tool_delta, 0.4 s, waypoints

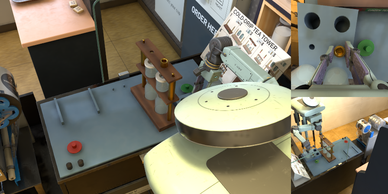R 241 1035 965, -22 97 -12, -48 0 87, 28. Base. Camera 1111, 0 74 67, 100 0 0

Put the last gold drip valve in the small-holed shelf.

R573525373489500540493 B500500500
